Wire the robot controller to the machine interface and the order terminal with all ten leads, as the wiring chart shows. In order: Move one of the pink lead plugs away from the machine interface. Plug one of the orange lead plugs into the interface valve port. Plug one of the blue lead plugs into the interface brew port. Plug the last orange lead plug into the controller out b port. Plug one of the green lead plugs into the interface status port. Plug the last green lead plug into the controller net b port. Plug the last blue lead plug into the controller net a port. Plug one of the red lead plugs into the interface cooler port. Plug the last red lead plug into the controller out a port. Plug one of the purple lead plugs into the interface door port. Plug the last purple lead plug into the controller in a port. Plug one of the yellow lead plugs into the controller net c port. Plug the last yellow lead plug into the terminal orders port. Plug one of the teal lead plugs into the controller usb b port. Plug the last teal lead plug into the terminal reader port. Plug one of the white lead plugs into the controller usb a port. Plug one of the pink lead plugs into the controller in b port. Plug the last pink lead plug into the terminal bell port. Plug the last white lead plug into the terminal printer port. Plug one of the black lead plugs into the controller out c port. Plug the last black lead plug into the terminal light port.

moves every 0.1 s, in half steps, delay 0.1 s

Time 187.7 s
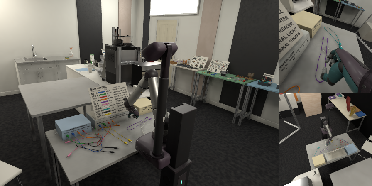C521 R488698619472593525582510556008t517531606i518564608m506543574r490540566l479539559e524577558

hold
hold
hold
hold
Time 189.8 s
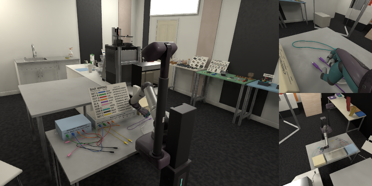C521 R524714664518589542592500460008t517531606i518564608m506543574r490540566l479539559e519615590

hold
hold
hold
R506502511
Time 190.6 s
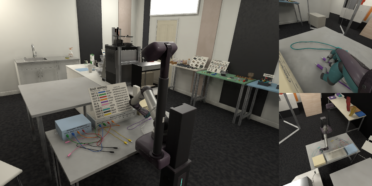C521 R528718671522588542589499455008t517531606i518564608m506543574r490540566l479539559e520624593

R510540520
R504536506
R502526501
R500514500
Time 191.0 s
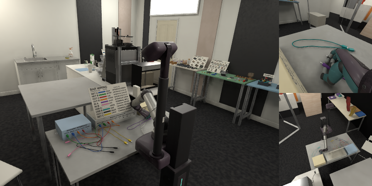C521 R529725674522588541589499455008t517531606i518564608m506543574r490540566l479539559e520631595

hold
hold
hold
hold
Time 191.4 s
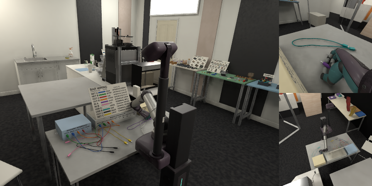C521 R529725674522588542589499455008t517531606i518563608m506543574r490540566l479539559e520631596

hold
hold
R501500498t500505500i501495500
R501502498
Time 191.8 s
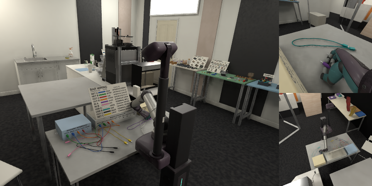C521 R529725674522588542589499455006t518532606i518563608m506543574r490540566l479539559e520631596

Ri501495500
hold
Rt500503498i500494497m500500499r500500499
Rt501509494i502489493m500500497r500500497l500500498
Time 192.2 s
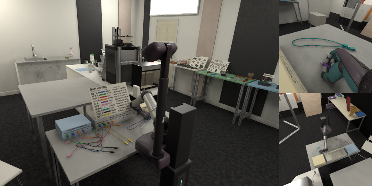C521 R529726674522588542589499455001t518535606i518559608m506543574r490540566l479539559e520632596

Rt502514491i503485490
Rt502512493i503488492m500500497r500500497l501500497
R501500498t501508497i501490496m500500497r500500497
Rt501506498i502492497m500500497l501501498
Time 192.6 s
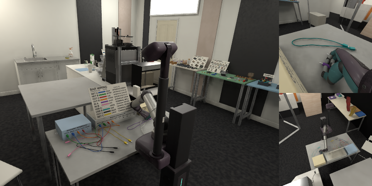C521 R529726674522588542589499455000t518536605i518557607m506543570r490540562l479540556e520632596

Rt500505498i501493497m500500497r500500497l500500498
Rt501508496i502491495m500500497l500500498
R501498498t502510495i502490494m500500497r500501497l500500498
R502494496t502512494i502488493m500500497r500501497l500501498
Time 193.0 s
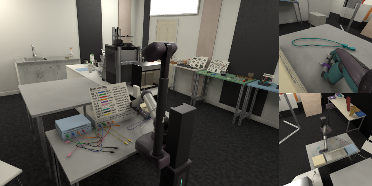C521 R529726674522588542589499455000t518536605i519557607m506543566r490540559l479540554e520632596

R503484497t502513493i502487492l500501498
R503476499t501509495i498490494m500501498r500501498l500501498
R500470500t502506497i496494496
R498470499500502500500t503506497r500501499l500501499
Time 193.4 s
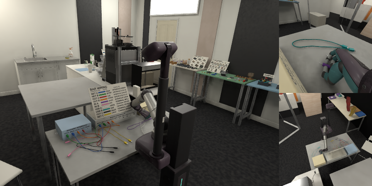C521 R529723674522588542589499455000t517535605i519556607m506544563r490541557l478541551e521629595

R501476498i501494497m500501499r499501499
R503480499
hold
hold
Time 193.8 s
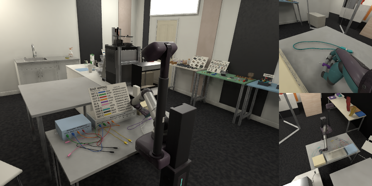C521 R529719674522588541589499454000t518535605i519557608m506545562r490542556l478542551e521627595

R501498498
hold
hold
R499488493505498498500e485484491
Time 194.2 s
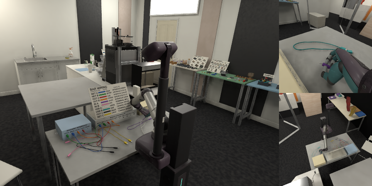C521 R529719674522588541589499454000t518535605i519557608m506545562r490542556l478542551e521627595

R498476486514498493500e481468484
R495456478523496489500e472446474
R495442473532496484500
R491422467540494481500
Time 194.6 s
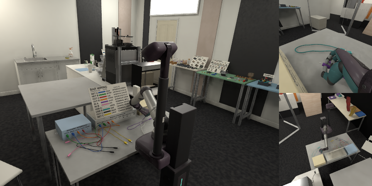C521 R528712671526581552590500456000t518535605i519557608m506545562r490542556l478542551e517618590

R489408462548494478500
R485398460550494477500
R484394459551492475500t501508497i502492496r500501500
R483388457551492475500t501510496i502490495
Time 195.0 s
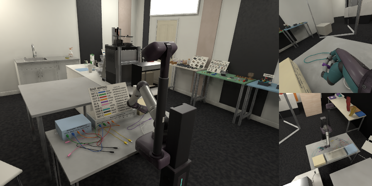C521 R526694666533558575592500460000t518535605i519557608m506545562r490542556l478542551e508605580

R482382454552490478500t501512495i502489494
R481374451551490480500t502513493i502487492
R479370451550490481500t502515492i503486491
R475364449550490483500t503516490i504484489
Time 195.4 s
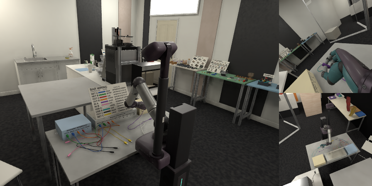C521 R522671658533527591594500466000t518536606i518556608m506545562r490543556l478542551e502594567

R474362451547488484500
R477360454542488486500t503517490
R483360461534490489500
R482358463528492491500
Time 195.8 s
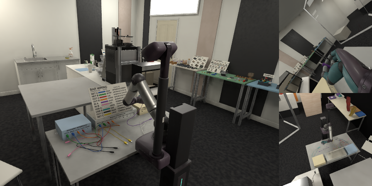C521 R518645650527500596596500473000t518536606i518556608m506545562r490543556l478542551e503584554

R479358464526492492500
R478356466525492494500
R480356471522492495500
R483352475520492496500
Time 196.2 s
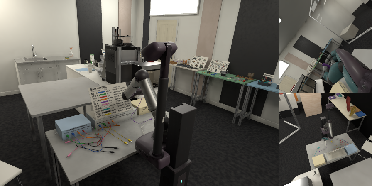C521 R513619644522485596598500478000t518536606i518556608m506545562r490543556l478542551e509575542

R487350476517492497500
R489352475514492498500t502515492i503485491
R488354474514492498500t502513493i503487492
R488352474514494498500t502512494i503488493r500501499
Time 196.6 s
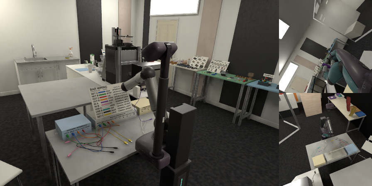C521 R510592639516476596599500483000t518536606i518556608m506545562r490543556l478542551e519568532

R489348475512494497500t502509495i502490494
R489346475512494499500t502507497i502492496
R489346475512492499500
R490348473510492498500i502492495
